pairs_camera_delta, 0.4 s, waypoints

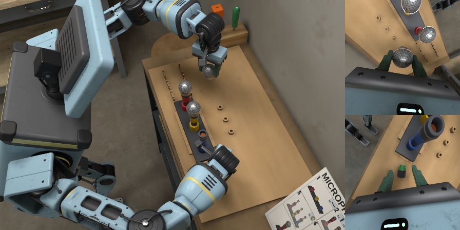R 138 168 1326, -6 16 99, 48 -86 17, 49. L 131 -159 1372, 7 55 83, -85 -41 34, 50. Base. Camera 1291, -6 -56 -83

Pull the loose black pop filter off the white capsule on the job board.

R: position x=+20 y=+15 z=+6 rotation rx=+1.9 ry=-10.8 rz=+23.4 | L: position x=+0 y=+0 z=+0 grip=-10 | base forward=+0 left=+0 turn_left=+0.0
